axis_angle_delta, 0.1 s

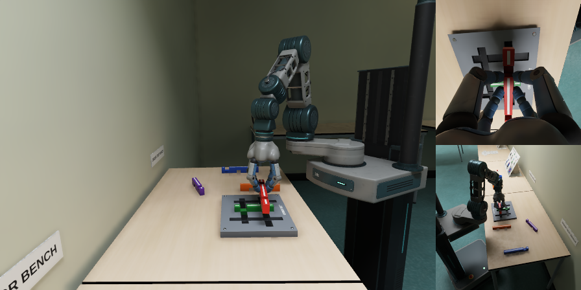R 419 -19 93, 3 0 -100, -26 97 -1, 28, tips 0 -23 157, 24 0 157, 0 24 157, -23 0 157. Base. Camera 896 685 409, -40 -89 -20, -91 41 -3

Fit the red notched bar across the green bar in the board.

position: -0.5 -0.5 -1.5; rotation: 0.00 0.47 0.88 3.4; gripper: 1.3; thumb: 0.0 1.5 -0.7; index: -2.3 0.0 -1.1; middle: 0.0 -2.2 -1.1; ring: 2.0 0.0 -1.1
base: 0.0 0.0 0.0
